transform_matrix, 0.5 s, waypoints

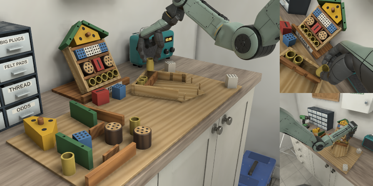R 734 -105 117, 0 0 -100, 92 40 0, 21, tips 19 35 148, 31 76 150, 8 75 149, -14 52 68. Base. Camera 4 805 469, 60 -69 -40, -76 -65 0
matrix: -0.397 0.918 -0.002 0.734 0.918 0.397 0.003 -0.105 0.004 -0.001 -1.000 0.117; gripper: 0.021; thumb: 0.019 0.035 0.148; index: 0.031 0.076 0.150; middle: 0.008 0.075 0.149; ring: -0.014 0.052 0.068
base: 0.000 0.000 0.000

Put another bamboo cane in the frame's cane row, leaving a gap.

matrix: -0.395 0.919 0.001 0.734 0.919 0.395 -0.002 -0.106 -0.002 0.000 -1.000 0.111; gripper: 0.006; thumb: 0.022 0.057 0.142; index: 0.029 0.064 0.147; middle: 0.007 0.066 0.146
